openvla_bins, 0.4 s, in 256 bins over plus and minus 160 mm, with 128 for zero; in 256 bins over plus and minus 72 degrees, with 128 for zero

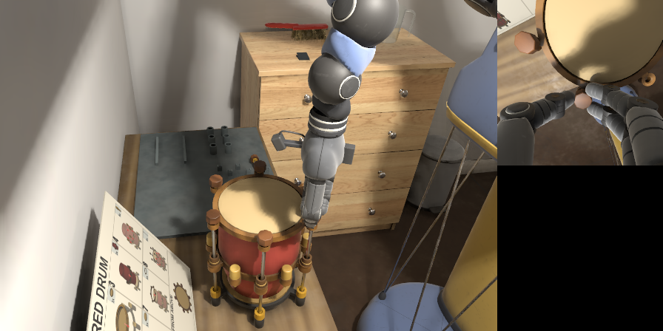R 119 85 756, -3 81 58, 27 -56 79, 16, tips 0 -19 176, 15 17 177, -15 22 177. Base. Camera 782, 3 -81 -58

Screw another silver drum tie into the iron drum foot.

127 127 130 126 190 172 1 128 128 128 128 128 128 128 128 128 128 128 128
